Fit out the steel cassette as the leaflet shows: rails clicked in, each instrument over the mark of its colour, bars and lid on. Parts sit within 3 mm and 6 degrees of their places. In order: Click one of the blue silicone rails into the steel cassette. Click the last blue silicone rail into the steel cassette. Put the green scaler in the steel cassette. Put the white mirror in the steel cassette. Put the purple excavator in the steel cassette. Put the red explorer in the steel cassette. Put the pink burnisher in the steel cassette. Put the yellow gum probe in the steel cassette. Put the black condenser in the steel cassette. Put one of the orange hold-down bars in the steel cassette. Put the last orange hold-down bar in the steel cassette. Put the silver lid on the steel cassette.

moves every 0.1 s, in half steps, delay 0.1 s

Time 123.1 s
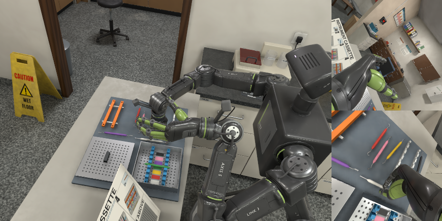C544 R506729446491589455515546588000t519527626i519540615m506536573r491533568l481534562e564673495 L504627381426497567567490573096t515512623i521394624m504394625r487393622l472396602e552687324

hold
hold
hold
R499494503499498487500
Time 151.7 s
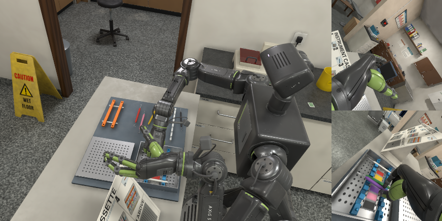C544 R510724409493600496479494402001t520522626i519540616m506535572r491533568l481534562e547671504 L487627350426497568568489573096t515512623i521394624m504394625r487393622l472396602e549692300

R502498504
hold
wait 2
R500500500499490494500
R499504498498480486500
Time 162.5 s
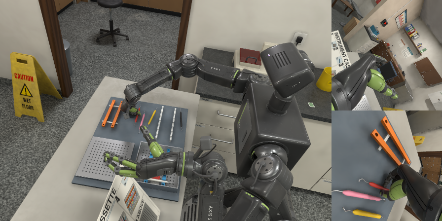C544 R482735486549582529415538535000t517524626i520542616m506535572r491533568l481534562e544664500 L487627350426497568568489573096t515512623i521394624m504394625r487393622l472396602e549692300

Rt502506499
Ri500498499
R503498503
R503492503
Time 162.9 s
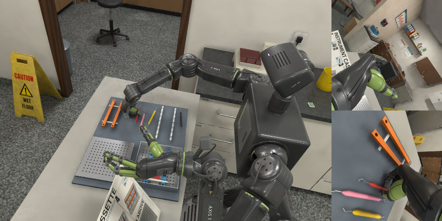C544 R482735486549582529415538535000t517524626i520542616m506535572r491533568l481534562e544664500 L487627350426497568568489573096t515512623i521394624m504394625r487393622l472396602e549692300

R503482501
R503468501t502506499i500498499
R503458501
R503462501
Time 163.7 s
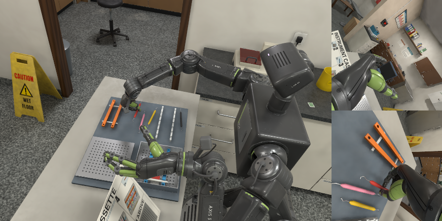C544 R481727486549582529415538535000t518525625i521543617m506535572r491533568l481534562e544659501 L487627350426497568568489573096t515512623i521394624m504394625r487393622l472396602e549692300

hold
hold
hold
R503496501
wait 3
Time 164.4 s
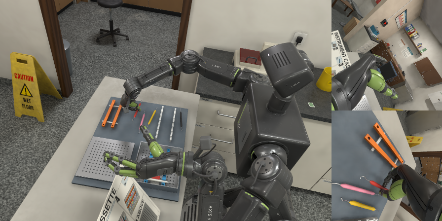C544 R481727486549582529415538535000t518525625i521543617m506535572r491533568l481534562e544659501 L487627350426497568568489573096t515512623i521394624m504394625r487393622l472396602e549692300

R504480500500496500500
R508462492501490502500e505474507
R515458463501480506500
R523466433502470510500
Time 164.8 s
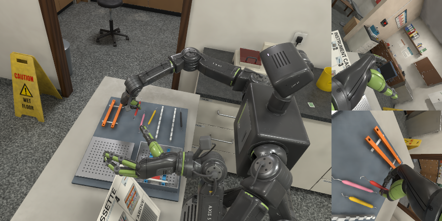C544 R483721483545583533411536528000t518525625i521543617m506535572r491533568l481534562e545655503 L487627350426497568568489573096t515512623i521394624m504394625r487393622l472396602e549692300

R530478413501462513500
R534488402499458513500
R535496404499456513500e496488491
R534498409499454513500e495488489
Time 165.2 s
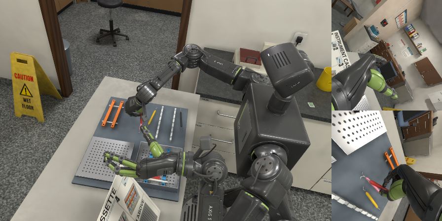C544 R488718465527586544404528503000t518525625i521543617m506535572r491533568l481534562e546653503 L487627350426497568568489573096t515512623i521394624m504394625r487393622l472396602e549692300

R533498411497454514500e497494493
R532498414496454515500e493502490
R531498417493452514500e495504493
R530498419492454512500e495506493
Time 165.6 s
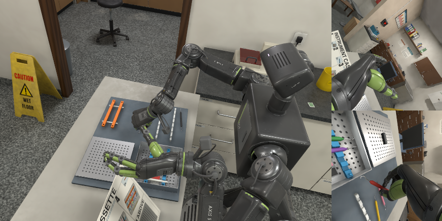C544 R494718446500588547406517469000t518525625i521543617m506535572r491533568l481534562e544651501 L487626350426497568568489573096t515512623i521394624m504394625r487393622l472396602e549692300

R533500420492454512500e494508492
R532498418490454513500e494508492
R531498417490452511500e493510490
R531500417490452511500e493512488
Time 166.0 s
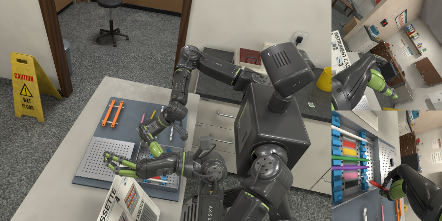C544 R499718427476590538423506437000t518525625i521543617m506535572r491533568l481534562e543652499 L487627350426497568568489573096t515512623i521394624m504394625r487393622l472396602e549692300

R531498415487454510500e491514484
R533500411486456508500e489516479
R531502415488460507500
R527510423490464507500
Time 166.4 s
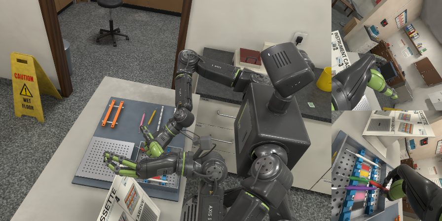C544 R506719405459590517452494413000t518525625i521543617m506535572r491533568l481534562e540656493 L487627350426497568568489573096t515512623i521394624m504394625r487393622l472396602e549692300

R522514436491472504500
R518520451493480503500
R512520468494488502500
R507516482
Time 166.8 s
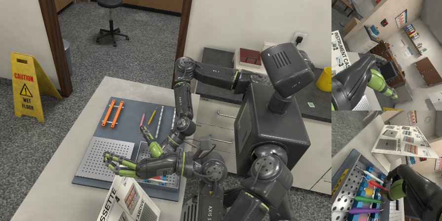C544 R510723392455589505467489406000t518525625i521543617m506535572r491533568l481534562e538662488 L487627350426497568568489573096t515512623i521394624m504394625r487393622l472396602e549692300

R505508491
hold
hold
hold
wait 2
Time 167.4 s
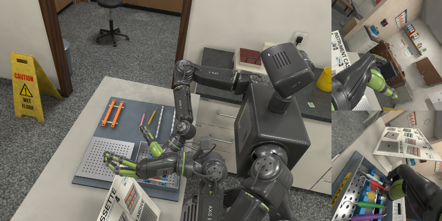C544 R510724391455589505467488406000t518525625i521543617m506535572r491533568l481534562e538664486 L487627350426497568568489573096t515512623i521394624m504394625r487393622l472396602e549692300

R502498504
hold
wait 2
R502506499503498497500
R501514497505498491500
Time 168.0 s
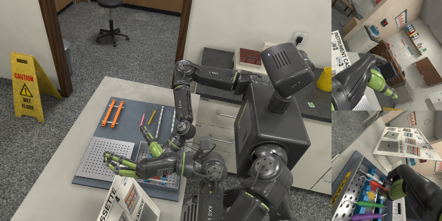C544 R510724391455589505467488406000t518525625i521543617m506535572r491533568l481534562e538664486 L487627350426497568568489573096t515512623i521394624m504394625r487393622l472396602e549692300

R502520499e496498486
R503520501
R503516501
R503512503
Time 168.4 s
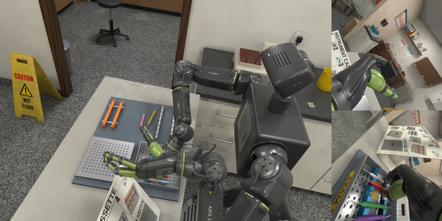C544 R510729391458591506467492406000t518525625i521543617m506535572r491533568l481534562e537665485 L487627350426497568568489573096t515512623i521394624m504394625r487393622l472396602e549692300

hold
hold
hold
Rt503491500i500498499
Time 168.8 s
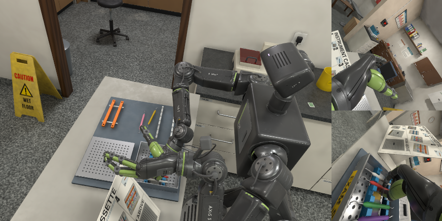C544 R510730391458591506467491406000t518525625i521543617m506535572r491533568l481534562e538665485 L487627350426497568568489573096t515512623i521394624m504394625r487393622l472396602e549692300

Rt505489501
Rt504489500
Rt499492500i499498500
Rt497496499
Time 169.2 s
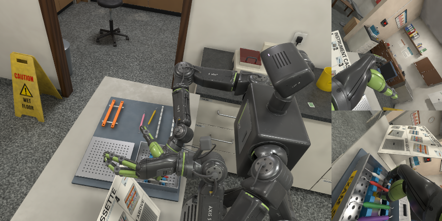C544 R510730391458591506467491406011t522513626i521543617m506535572r491533568l481534562e538665485 L487627350426497568568489573096t515512623i521394624m504394625r487393622l472396602e549692300

Rt497500500
Ri500499500
Rt499501500
hold
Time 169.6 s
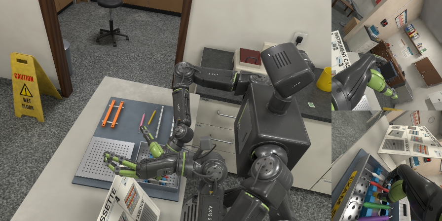C544 R510730391458591506467491406011t519513626i520543618m506535572r491533568l481534562e538665485 L487627350426497568568489573096t515512623i521394624m504394625r487393622l472396602e549692300

R501500502i500500501
hold
Ri500501500
Ri500502501
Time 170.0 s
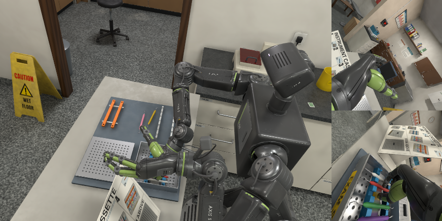C544 R510730391458591506467491406011t519513625i520543618m506535572r491533568l481534562e537665485 L487627350426497568568489573096t515512623i521394624m504394625r487393622l472396602e549692300

Ri500502501
R503496501i500502500
R502490499i500502500
R502478499i500501500
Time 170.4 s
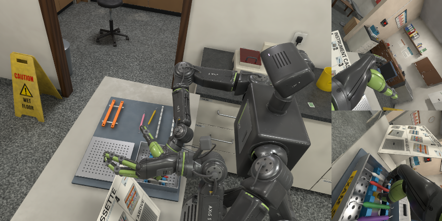C544 R510730391459591506467492406012t519513625i520545618m506535572r491533568l481534562e537665485 L487627350426497568568489573096t515512623i521394624m504394625r487393622l472396602e549692300

R501464502500500500500t500501500i500499500
R500448509502506499500i500498499
R497442523504514498500
R488454553507528497500t499501500e506454515
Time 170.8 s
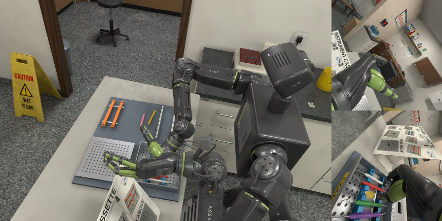C544 R509720393459591510462493408011t519513625i520544618m506535572r491533568l481534562e538658486 L487627350426497568568489573096t515512623i521394624m504394625r487393622l472396602e549692300

R480468580511540495500e510460524
R477482593512548493500e511472526
R477492593514550492500e509482520
R475496589513552490500e507482510
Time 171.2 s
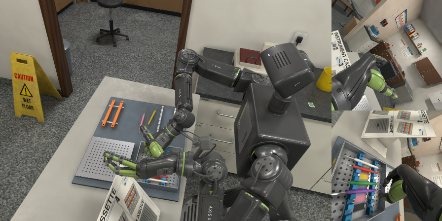C544 R505716410468591527438501422010t518514625i520544618m506535572r491533568l481534562e540652490 L487627350426497568568489573096t515512623i521394624m504394625r487393622l472396602e549692300

R476498585513552490500
R477498582512550488500
R477498582510550487500
R476500585508552488500
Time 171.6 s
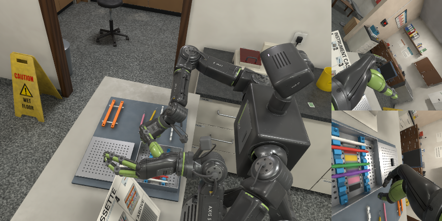C544 R499716431493590544411515456010t518514625i520544618m506535572r491533568l481534562e541649494 L487627350426497568568489573096t515512623i521394624m504394625r487393622l472396602e549692300

R476500585507552486500
R477498587506552484500e504498509
R475498589504550485500e504498509
R475500594504550485500e505504511
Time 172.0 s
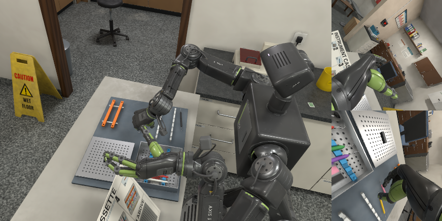C544 R494716450521587545404526494010t518514625i520544618m506535572r491533568l481534562e543649497 L487627350426497568568489573096t515512623i521394624m504394625r487393622l472396602e549692300

R476506595503550486500e506510513
R477510593502544488500
R480516580500536489500
R486524563499528492500
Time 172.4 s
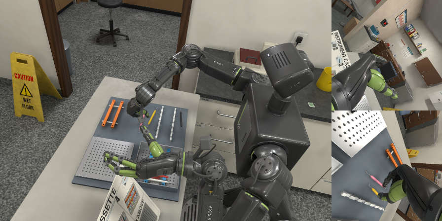C544 R490718469544583534410536526010t518514625i520544618m506535572r491533568l481534562e544652500 L487627350426497568568489573096t515512623i521394624m504394625r487393622l472396602e549692300

R491528545500520496500
R495526528501510497500
R498520516
R501510506501500502500
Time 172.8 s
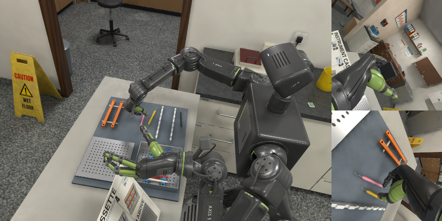C544 R488724476549582530415539534010t518514625i520544618m506535572r491533568l481534562e544656501 L487627350426497568568489573096t515512623i521394624m504394625r487393622l472396602e549692300

hold
hold
R503498501500500500500
hold
R503502501
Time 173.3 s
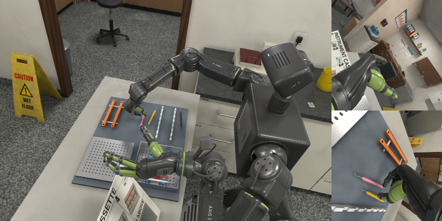C544 R488725476549582530414538535010t518514625i520544618m506535572r491533568l481534562e544656501 L487627350426497568568489573096t515512623i521394624m504394625r487393622l472396602e549692300

R503516501
R502530499
R502538499
R500538500e493516488
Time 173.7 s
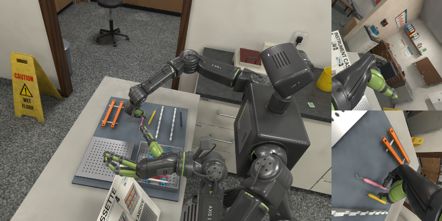C544 R488730475549582530414539535010t518514625i520544618m506535572r491533568l481534562e543660500 L487627350426497568568489573096t515512623i521394624m504394625r487393622l472396602e549692300

R503532501
R503520501
R503508501
hold
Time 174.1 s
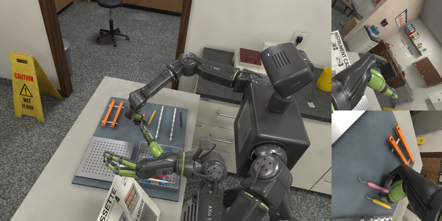C544 R488735475549582530414538535010t518514625i520542617m506535572r491533568l481534562e543661499 L487627350426497568568489573096t515512623i521394624m504394625r487393622l472396602e549692300

Ri500501501
hold
Rt499510499
Rt499509500i500499499
Rt499508500
Rt500507500i500500499
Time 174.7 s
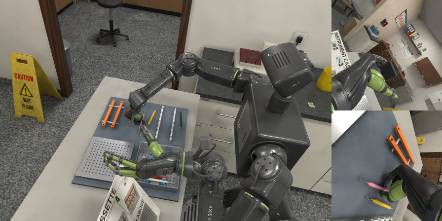C544 R488736475549582530414538535002t517521625i520541616m506535572r491533568l481534562e543661499 L487627350426497568568489573096t515512623i521394624m504394625r487393622l472396602e549692300

R503500501t500508499
Rt501508499
Rt502507499
Rt503506499i500499500
Rt504506499i500498500
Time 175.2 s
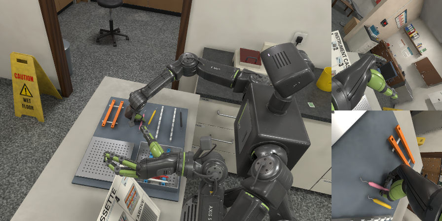C544 R488736475549582530414538535000t517524625i520542616m506535572r491533568l481534562e543662499 L487627350426497568568489573096t515512623i521394624m504394625r487393622l472396602e549692300

hold
hold
Ri500498499
hold
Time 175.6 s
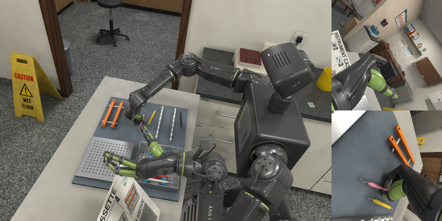C544 R488736475549582530414539535000t518523625i520541616m506535572r491533568l481534562e543662499 L487627350426497568568489573096t515512623i521394624m504394625r487393622l472396602e549692300

R503498501
R503490501i500500499
R503480501
R501464502
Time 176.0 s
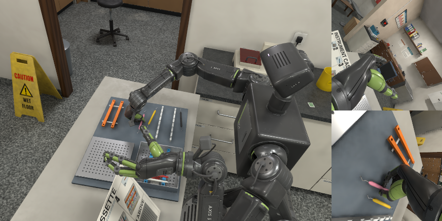C544 R488734475549582530414538535000t519524625i521543617m506535572r491533568l481534562e543661499 L487627350426497568568489573096t515512623i521394624m504394625r487393622l472396602e549692300

R503458501
R503466501
R503478501
R501488502
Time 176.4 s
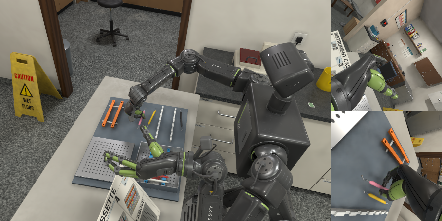C544 R488727475549582530414538535000t519525625i521543617m506535572r491533568l481534562e544657500 L487627350426497568568489573096t515512623i521394624m504394625r487393622l472396602e549692300

hold
hold
hold
R504480500501494502500
R506462493500486504500
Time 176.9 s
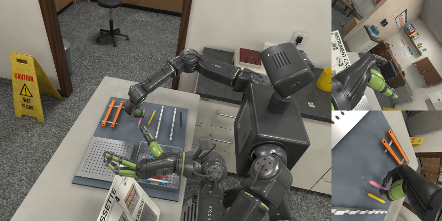C544 R488726475549582530414538534000t520525625i521543617m506535572r491533568l481534562e544656501 L487627350426497568568489573096t515512623i521394624m504394625r487393622l472396602e549692300

R516458471500472509500
R527466447501460513500e509472511
R534478437499456513500e508476509
R533488436497454514500e508484509
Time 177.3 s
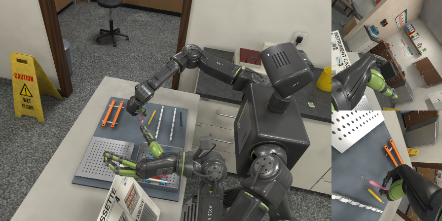C544 R491719467534585540406531513000t520525625i521543617m506535572r491533568l481534562e546651504 L487627350426497568568489573096t515512623i521394624m504394625r487393622l472396602e549692300

R530496439497452514500
R530498443496452515500
R531498445493454514500
R530498448493454514500
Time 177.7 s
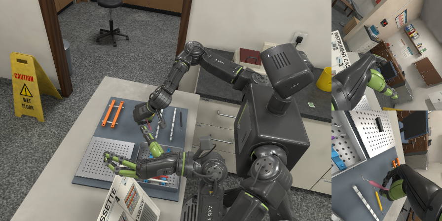C544 R497718454508588546405520477000t520525625i522543617m506535572r491533568l481534562e548650506 L487627350426497568568489573096t515512623i521394624m504394625r487393622l472396602e548692300

R530498448492454512500
R530498448490454513500e510506518
R530498448490452511500e509504516
R529498450490452511500e510508513
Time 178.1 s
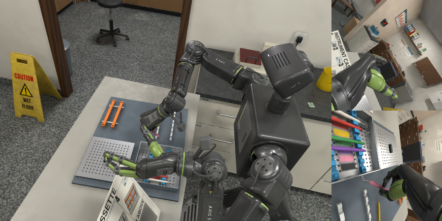C544 R502718442483590539417509444000t520525625i522543617m506535572r491533568l481534562e550651509 L487627350426497568568489573096t515512623i521394624m504394625r487393622l472396602e549692300

R528500449487454510500e510512513
R529502446486454508500
R530502443486452508500
R532508443486454508500
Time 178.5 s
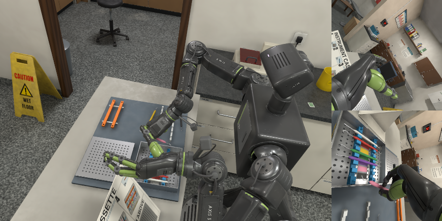C544 R507718429466591522442498418000t520525625i522543617m506535572r491533568l481534562e551654512 L487627350426497568568489573096t515512623i521394624m504394625r487393622l472396602e548692300

R527514447487462506500
R522520456490468502500
R515520469494482502500
R511518480496494502500
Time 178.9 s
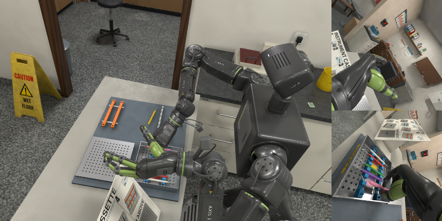C544 R512722417459591505467490406000t520525625i522543617m506535572r491533568l481534562e550659511 L487627350426497568568489573096t515512623i521394624m504394625r487393622l472396602e548692300

R507510491
hold
hold
R504508500498500496500
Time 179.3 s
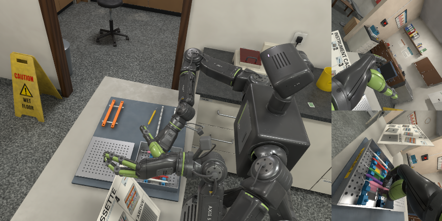C544 R513724415459591503467489406000t520525625i522543617m506535572r491533568l481534562e550661510 L487627350426497568568489573096t515512623i521394624m504394625r487393622l472396602e548692300

R506518499498500494500
R506520499
R504518500e498510494
R503516501
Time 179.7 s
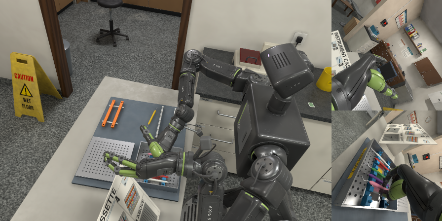C544 R514728415461592502467488406000t520525625i522543617m506535572r491533568l481534562e549664509 L487627350426497568568489573096t515512623i521394624m504394625r487393622l472396602e549692300

R501510502
R502506504
hold
hold
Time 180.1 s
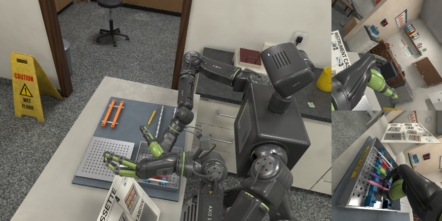C544 R513730415461592502467488406000t520525625i522543617m506535572r491533568l481534562e549665509 L487627350426497568568489573096t515512623i521394624m504394625r487393622l472396602e549692300

R503498501
Rt500493500i499498500
Rt501491500
Rt502490500
